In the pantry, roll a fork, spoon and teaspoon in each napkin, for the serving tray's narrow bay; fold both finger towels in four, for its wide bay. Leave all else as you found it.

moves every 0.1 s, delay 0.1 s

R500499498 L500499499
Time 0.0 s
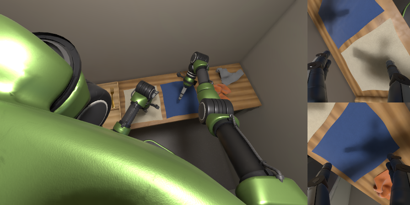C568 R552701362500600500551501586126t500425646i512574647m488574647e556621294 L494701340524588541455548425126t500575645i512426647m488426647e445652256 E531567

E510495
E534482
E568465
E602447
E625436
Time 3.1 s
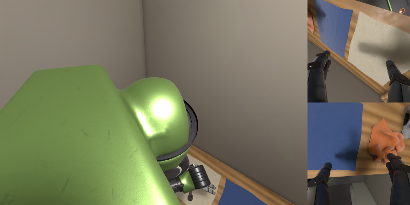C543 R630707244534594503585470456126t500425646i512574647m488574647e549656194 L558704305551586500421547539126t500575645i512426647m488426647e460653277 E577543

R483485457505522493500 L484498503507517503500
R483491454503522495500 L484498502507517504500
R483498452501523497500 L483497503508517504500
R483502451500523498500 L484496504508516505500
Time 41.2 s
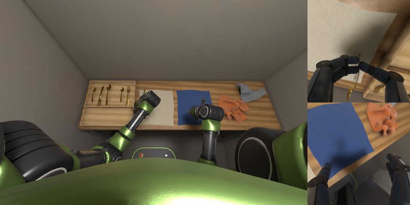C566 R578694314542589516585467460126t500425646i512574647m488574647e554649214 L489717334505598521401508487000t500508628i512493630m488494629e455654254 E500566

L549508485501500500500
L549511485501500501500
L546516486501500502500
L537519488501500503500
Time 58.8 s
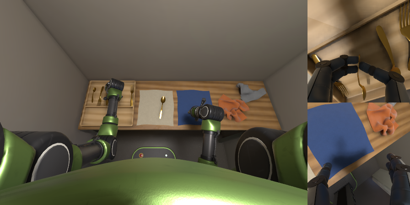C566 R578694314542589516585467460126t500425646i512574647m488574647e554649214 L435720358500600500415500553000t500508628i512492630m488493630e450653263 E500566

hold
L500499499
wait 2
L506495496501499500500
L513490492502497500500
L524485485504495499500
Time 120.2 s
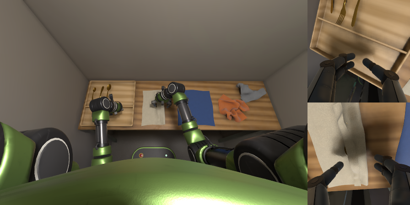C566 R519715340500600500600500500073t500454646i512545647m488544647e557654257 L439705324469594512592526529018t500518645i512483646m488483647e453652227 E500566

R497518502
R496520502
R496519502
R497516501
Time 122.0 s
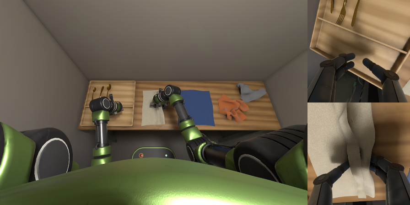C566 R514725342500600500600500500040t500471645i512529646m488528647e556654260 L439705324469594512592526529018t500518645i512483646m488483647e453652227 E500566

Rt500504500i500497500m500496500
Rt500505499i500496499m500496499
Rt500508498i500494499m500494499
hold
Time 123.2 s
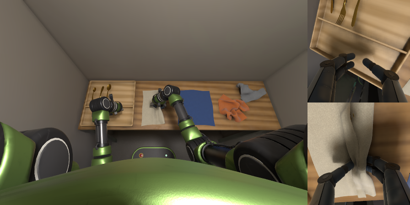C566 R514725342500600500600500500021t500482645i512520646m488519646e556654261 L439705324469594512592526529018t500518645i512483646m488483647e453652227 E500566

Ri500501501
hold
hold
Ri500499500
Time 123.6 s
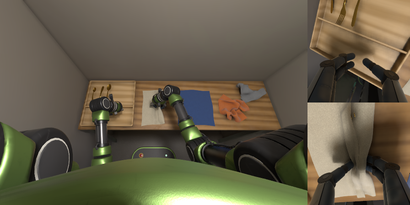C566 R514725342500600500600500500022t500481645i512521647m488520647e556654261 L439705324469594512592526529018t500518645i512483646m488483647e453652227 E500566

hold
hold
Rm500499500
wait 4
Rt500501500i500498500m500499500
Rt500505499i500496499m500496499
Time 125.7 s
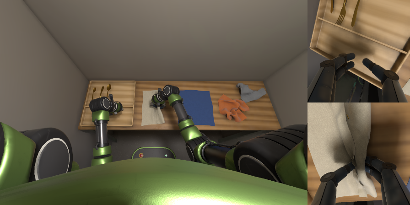C566 R513725342500600500600500500009t500488644i512514646m488513646e556653261 L439705324469594512592526529018t500518645i512483646m488483647e453652227 E500566

R499499498500500497500
R498498498500500493500
R497498499501500489500t500500501
R497497499501500487500i500499500m500499500
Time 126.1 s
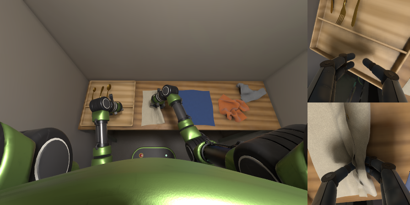C566 R513725342504600500600496500007t500488644i512513646m488513646e555653261 L439705324469594512592526529018t500518645i512483646m488483647e453652227 E500566

R497496499500500486500t500499500i500500501
R497495499500500485500
R496495499500500485500
R496496499500500485500i500499499
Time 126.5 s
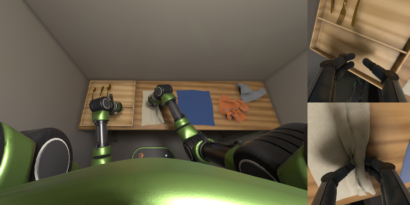C566 R512723342519598500598481500009t500487645i512514647m488513646e553653263 L439705324469594512592526529018t500518645i512483646m488483647e453652227 E500566

R496497499500500485500
R495497499500500485500i500500499
R494497499500500485500t500500501
R494497499501500485500
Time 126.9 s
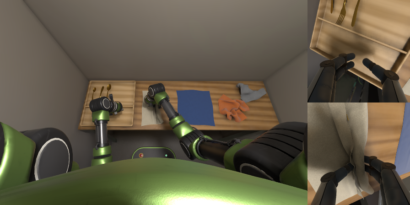C566 R511723341535594500594465501009t500487645i512514646m488513646e550652266 L439705324469594512592526529018t500518645i512483646m488483647e453652226 E500566

R494497500501500485500
R494497499501500485500
R495497499500500485500
R495498499500500485500
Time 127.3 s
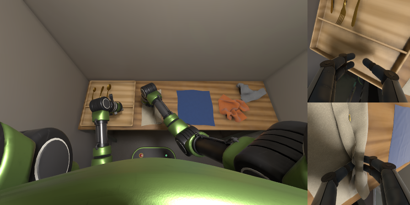C566 R509722342550587501587450500010t500486646i512514646m488513646e545650270 L439705324469594512592526529018t500518645i512483646m488483647e453652226 E500566

R495499499500500485500
R495499500500500485500
R495499499500500485500
R495499499500500485500
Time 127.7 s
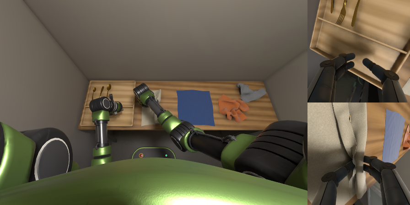C566 R508721342563577500577437500010t500486646i512514646m488513646e539648275 L440705324469594512592526529018t500518645i512483646m488483647e453652226 E500566

R495499499500500485500
R495499499500500486500
R496499499500500488500
hold
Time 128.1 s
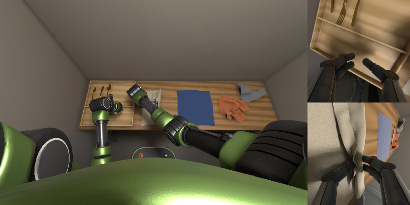C566 R507721342575566500566425500010t500486646i512514646m488512646e531644280 L440705324469594512592526529018t500518645i512483646m488483647e453652226 E500566

R499499498501500496500
hold
hold
hold
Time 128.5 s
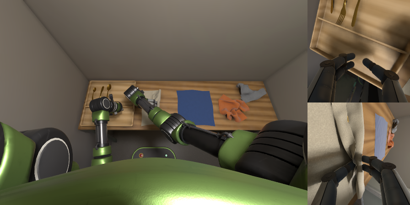C566 R506721341578562501562422500010t500486646i512514646m488512646e528641282 L440705324470594512592526529018t500518645i512483646m488483647e453652226 E500566

hold
hold
R499499499
R498499499500500499500
R495500499
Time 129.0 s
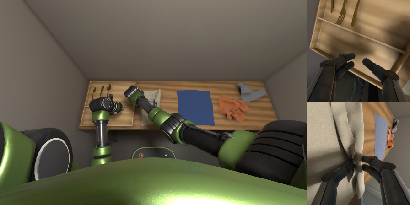C566 R506721341578562501562422500010t500486646i512514646m488512646e528641282 L440705324469594512592526529018t500518645i512483646m488483647e453652226 E500566

R494500499
R492501500500500499500
R491500500
R491501500500500498500
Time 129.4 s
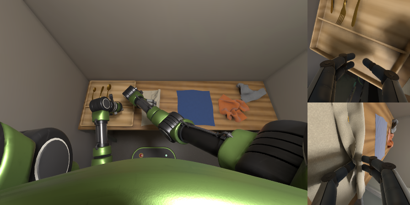C566 R504721341579561501561421500010t500486646i512514646m488512646e525640283 L440705324469594512592526529018t500518645i512483646m488483647e453652226 E500566

R491501500
R492501500
R494500499500500499500
hold
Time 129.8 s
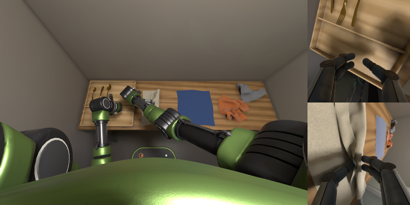C566 R501722342580559501560420500010t500486646i512514646m488512646e521636286 L440705324469594512592526529018t500518645i512483646m488483647e453652226 E500566

hold
hold
hold
hold
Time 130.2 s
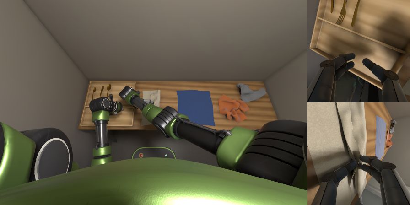C566 R500722342581559501559419500009t500487646i512514646m488512646e520635287 L440705324470594512592526529018t500518645i512483646m488483647e453652226 E500566

hold
hold
Rt500497500i500501501m500502501
hold
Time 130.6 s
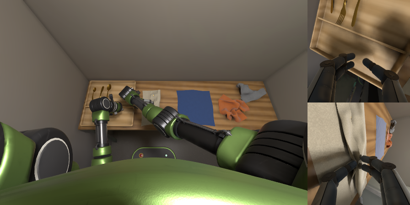C566 R500722342581559501559419500009t500487646i512514646m488512646e520635287 L440705324470594512592526529018t500518645i512483646m488483647e453652226 E500566

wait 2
Rm500501500
R500498499500500501500t500498500i500502500m500503500 L503499498
R498494499500500504500 L508500497
R496488499500500508500 L516500495500501499500
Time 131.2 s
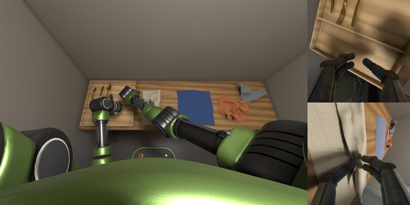C566 R500722342580559501559420500015t500483646i512515647m488515647e520635287 L440705324470594512592526529018t500518645i512483646m488483647e453652226 E500566

R494481501500500513500 L526500493498503497500
R494478503500500518500 L533500491497505494500
R494481509500500520500 L538502490495507492500
R494486515500500521500 L539503489495508491500
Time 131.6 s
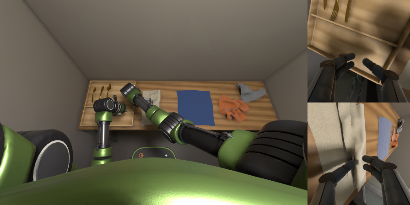C566 R498717342571570501570429500018t500482646i512517647m488517647e526640283 L447706322473596511594523526018t500518645i512483646m488483647e452652225 E500566

R494491520500500521500 L539503489494509490500
R494493523500500521500 L539503489494509490500
R495494523500500522500 L540502489494509490500
R495494523500500522500 L540503489495508491500
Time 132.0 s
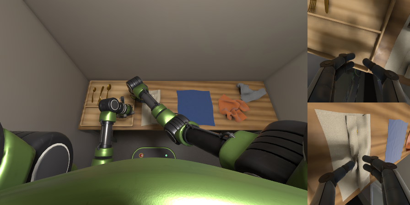C566 R495714349553585500585447500018t500482646i512517647m488517647e532643281 L460707319484598507598515516018t500518645i512483646m488483647e450652225 E500566

R495495523500500522500 L540506489496508492500
R495497524500500522500 L540511491496507493500
R495500525500500522500 L539515493497506494500
R495504527500500522500 L537518496497505494500
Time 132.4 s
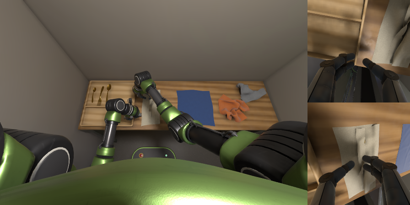C566 R493713356532595500595468501018t500482646i512517647m488517647e536644283 L472709316492600504600507507018t500518645i512483646m488483647e447652227 E500566

R494508527500500522500 L537520497498504495500
R494510526500500521500 L535520498498504495500
R495509522501500518500 L531517498
R497507517501500514500 L523512497499502497500
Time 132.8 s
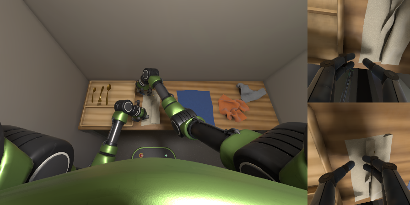C566 R490716364509600499600491501018t500482646i512517647m488517647e539642288 L484715315498600501600502502018t500518645i512483646m488483647e446653230 E500566

L514507498
hold
hold
hold
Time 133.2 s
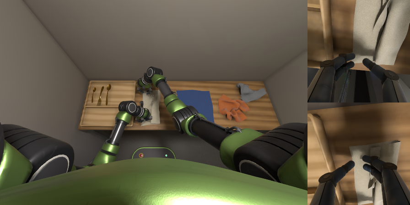C566 R489717368500600500600500501018t500482646i512517647m488517647e540641291 L488718315499600500600501501018t500518645i512483646m488483647e445653232 E500566

hold
R501502499 L501502499
R501505499 L501505499
R501509500 L501509499
R500512500 L501511498
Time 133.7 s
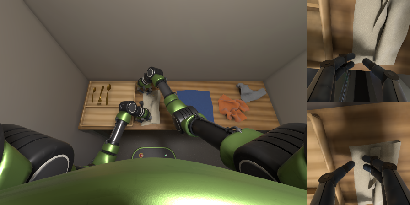C566 R489718368500600500600500501018t500482646i512517647m488517647e540641291 L488719315500600501600500501018t500518645i512483646m488483647e445653232 E500566

R500514500 L501513499
R500514499 L501514499
R500512498 L500512499
R500510498 L500509499
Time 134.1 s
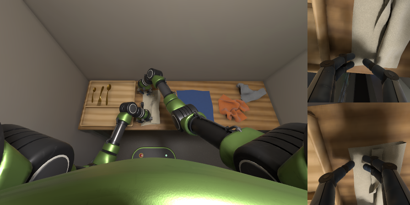C566 R489722368500600500600500501018t500482646i512517647m488517647e540640293 L489723315500600500600500501018t500518645i512483646m488483647e445654233 E500566

L500506499
hold
hold
hold
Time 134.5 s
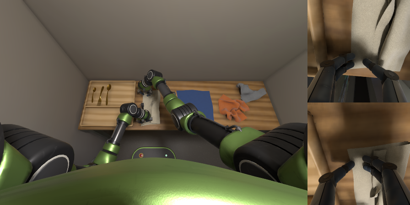C566 R489725368500600500600500501018t500482646i512517647m488517647e539639294 L488725315500600501600500501018t500518645i512483646m488483647e446654233 E500566

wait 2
R501500499
R501501499 L500501499
R500502499 L500502499
L500503499
L501503499
R501502499
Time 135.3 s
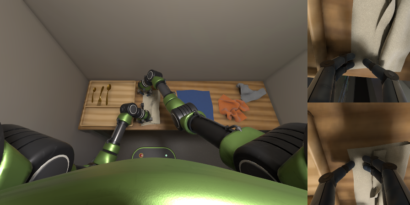C566 R489725368500600500600500501017t500482645i512517647m488517647e539639294 L488725315500600501600500501018t500518645i512483646m488483647e446654233 E500566

hold
Rt500499500i500501499
hold
Lt500501501i500499500
hold
Ri500500501
Rt500504501i500497501m500495500 Lt500496500i500504500m500505500
Rt500504500
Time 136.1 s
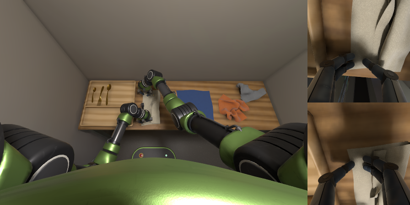C566 R489725369500600500600500501018t500482645i512518646m488517647e539639295 L489726315500600501600500501017t500517645i512483646m488483646e446654234 E500566

Rt500504500i500495500m500495500 L499502499t500495500i500504500
Rt500505500i500494500m500495500 Lt500496500i500504500m500504500
Rm500495500 Lt500496500i500504500m500504500
Rt500504500i500495500m500495500 Lt500496500i500504500m500504500
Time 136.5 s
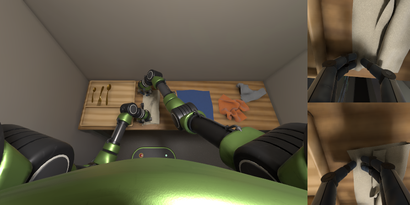C566 R489725369500600501600500501007t500487645i512512647m488511647e539639295 L489726315500600501600500501007t500512645i512488646m488489646e446654234 E500566

Rt500505500i500495500m500495500 Lt500496500i500504500m500504500
Ri500495500m500495500 Lt500496500i500504500m500504500
Rt500504500i500495500m500495500 Lt500496500i500504500m500504500
Rt500504500i500495500m500495500 Lt500496500i500504500m500504500
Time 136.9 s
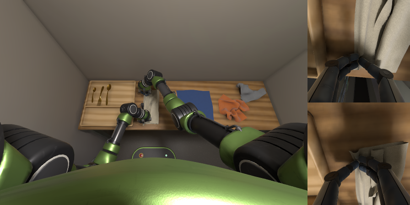C566 R489725369500600501600500501000t500492645i512507647m488506647e539639295 L488726315500600501600500501000t500508645i512492646m488493646e446654234 E500566

Rt500505500i500494500m500494500 L500502498t500496500i500505500m500504500
Rt500501499i500498499m500498499 Lt500501500i500505500m500505500
Rt500506497i500495497m500494497 Li500506500m500506500
Rt500510495i500492496m500491496 Lt500497499i500503499m500502499
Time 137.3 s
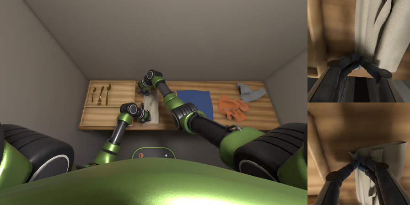C566 R489725369500600501600500501000t500492646i512505647m488505648e539639295 L488725315500600501600500501000t500508646i512494647m488495647e446654234 E500566

Lt500492498i500504498m500503498
Lt500488496i500506497m500505497
Ri500492497 Li500506497
hold
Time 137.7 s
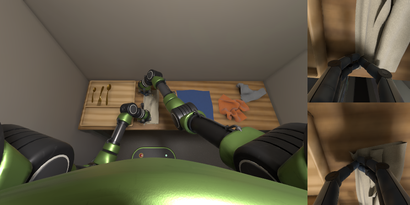C566 R489725369500600500600500501000t500493646i512504647m488504647e539639295 L489725315500600501600500501000t500507646i512494647m488496647e446654234 E500566

hold
R500501498t500515494i500489495m500488495 L499501498t500486493i500511495m500509496
R500498498t500518491i500486493m500485493 L499498498499501500500t500483491i500514493m500512494
R500494498 L500494498
R501488498 L502489498
R503484498500501500500 L504485498499500500500
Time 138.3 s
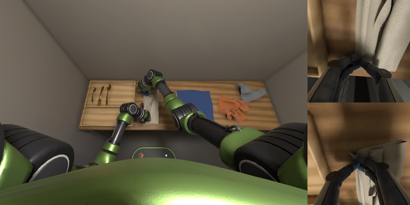C566 R489724368500600500600500501000t500494646i512504647m488504647e539639294 L488725315500600500600500500000t500505645i512494647m488499645e446654233 E500566

R507483498 L507483498
R510484498 L510483498
R512484499 L512484500
R513485499 L513485500
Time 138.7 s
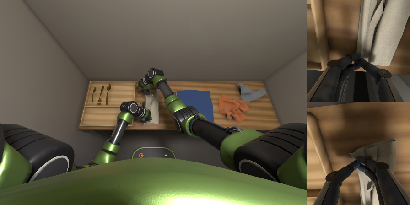C566 R491719368500600500600500500000t500494645i512504647m488504647e541641291 L491720314500600499600500500000t500505645i512494647m488499645e445654233 E500566

R513485499500500501500 L513486500500500501500
R513484499500500502500 L513485500500500502500
R513484499500500504500 L513485500500500503500
R513484499500500505500 L513485500500500504500
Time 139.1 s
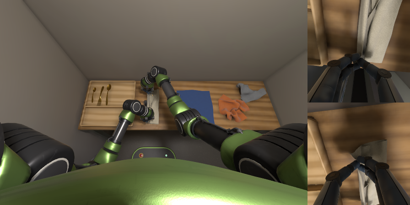C566 R495715368499600500600501500000t500494645i512504647m488504647e543643289 L494715315499600499600501500000t500505645i512494647m488499645e445654234 E500566

R512485500500500505500 L513484500500500505500
R511486500500500505500 L511486500500500505500
R510489499500500504500 L510488500500500505500
R507492499500500503500 L507492500
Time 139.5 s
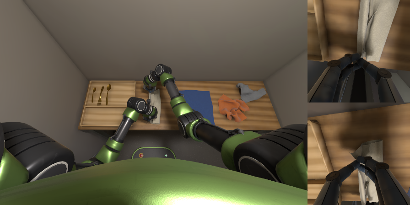C566 R498710368493600500600507500000t500494645i512504647m488504647e546645287 L498711315494600499600506500000t500505645i512494647m488499645e445654238 E500566

hold
hold
hold
R500499499
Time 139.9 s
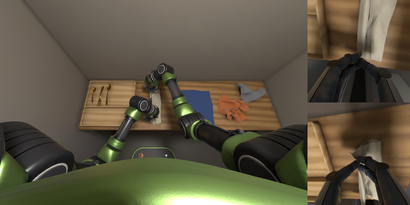C566 R499709368491600500600509500000t500494645i512504647m488504647e547645286 L499709315491600499600509500000t500505645i512494647m488499645e446654239 E500566

hold
L500499499
hold
hold
hold
